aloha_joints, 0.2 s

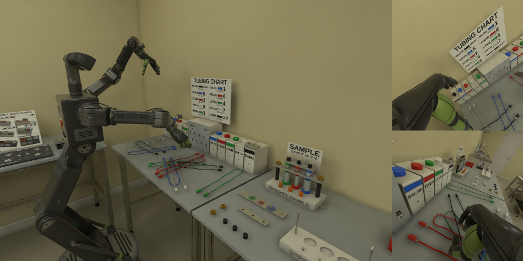R joints 85 33 -102 92 49 -98 156, 571 -237 948, 37 2 -93, 6 -100 0, 17, tips 17 24 106, 17 69 107, 6 44 74, -10 40 66, -21 39 60. L joints 118 16 -57 66 68 -114 43, 519 107 1406, 0 0 -100, -100 0 0, 96, tips 15 12 123, 21 -106 124, 4 -106 125, -13 -107 122, -28 -104 102. Torso joints 472. Base. Camera -162 -1309 1445, 58 77 -28, 80 -60 -1
[2.068, 0.279, -0.991, 1.147, 1.191, -1.987, 0.745, 1.00, 0.015, 0.012, 0.123, 0.021, -0.106, 0.124, 0.004, -0.106, 0.125, -0.013, -0.107, 0.122, -0.028, -0.104, 0.102, 1.482, 0.570, -1.783, 1.602, 0.858, -1.712, 2.725, 0.18, 0.017, 0.024, 0.106, 0.017, 0.069, 0.107, 0.006, 0.044, 0.074, -0.010, 0.040, 0.066, -0.021, 0.039, 0.060, 0.472, 0.000, 0.000, 0.000]

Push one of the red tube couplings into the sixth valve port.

[2.070, 0.278, -0.990, 1.151, 1.192, -1.990, 0.749, 1.00, 0.015, 0.012, 0.123, 0.021, -0.106, 0.124, 0.004, -0.106, 0.125, -0.013, -0.107, 0.122, -0.028, -0.104, 0.102, 1.483, 0.574, -1.783, 1.609, 0.858, -1.714, 2.727, 0.18, 0.017, 0.024, 0.106, 0.018, 0.070, 0.107, 0.006, 0.043, 0.075, -0.010, 0.040, 0.067, -0.021, 0.039, 0.060, 0.472, 0.032, 0.042, 0.009]
